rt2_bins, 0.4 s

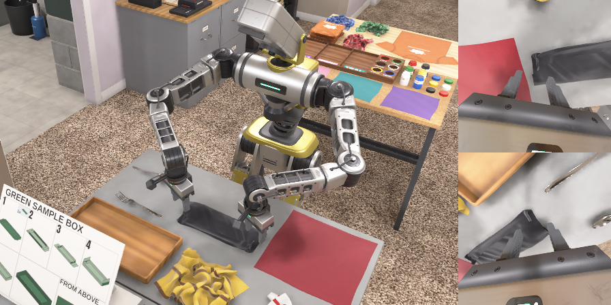R 497 -105 894, -17 0 -99, -35 -93 6, 51. L 486 166 894, -17 0 -99, -36 -93 6, 50. Base. Camera 1433 566 1952, -71 -38 -59, -50 86 5

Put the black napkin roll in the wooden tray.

0 117 128 131 124 114 74 123 118 128 131 122 114 76 124 128 128 128
